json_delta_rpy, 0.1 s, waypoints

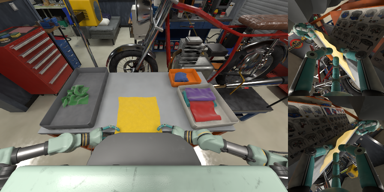R 282 -90 894, 28 83 -47, 15 45 88, 17, tips 0 -17 145, 13 8 144, -14 8 144. L 276 160 894, 32 -82 -47, -16 44 -88, 20, tips 0 19 147, 16 -9 146, -16 -9 146. Base. Head 0 52. Camera 98 0 1487, 61 0 -79, 0 -100 0

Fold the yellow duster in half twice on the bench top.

{"right": {"position": {"x": -1.1, "y": -3.9, "z": -3.2}, "rotation": {"roll": 0.1, "pitch": 0.0, "yaw": 0.1}, "grip": 0.11, "thumb": {"thumb_x": 0.0, "thumb_y": 1.5, "thumb_z": 1.3}, "index": {"index_x": -0.5, "index_y": -0.2, "index_z": 1.8}, "middle": {"middle_x": 0.1, "middle_y": 0.1, "middle_z": 1.9}}, "left": {"position": {"x": -1.0, "y": 3.7, "z": -2.1}, "rotation": {"roll": 0.0, "pitch": 0.2, "yaw": -0.1}, "grip": 0.08, "thumb": {"thumb_x": 0.0, "thumb_y": -5.9, "thumb_z": -0.1}, "index": {"index_x": -2.9, "index_y": 1.8, "index_z": 0.6}, "middle": {"middle_x": 3.1, "middle_y": 1.9, "middle_z": 0.3}}, "base": {"forward": 0.1, "left": 0.7, "turn_left": 0.0}, "head": {"pan": -0.1, "tilt": 0.0}}
